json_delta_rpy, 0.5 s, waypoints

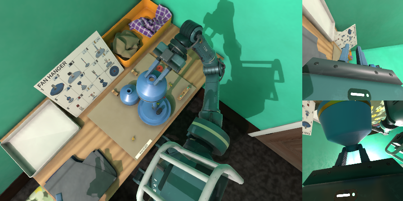R 346 -233 464, 13 90 -41, -99 15 0, 34. L 410 342 227, 81 -59 1, -23 -30 92, 22. Base. Camera 192 -9 1059, 17 -25 -95, -81 -58 0

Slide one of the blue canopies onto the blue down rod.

{"right": {"position": {"x": -17.5, "y": -6.9, "z": -56.0}, "rotation": {"roll": 0.0, "pitch": 0.0, "yaw": -0.5}, "grip": 0.01}, "left": {"position": {"x": -0.1, "y": 0.0, "z": 0.1}, "rotation": {"roll": 0.0, "pitch": 0.0, "yaw": 0.1}}, "base": {"forward": 0.0, "left": 0.1, "turn_left": 0.0}}
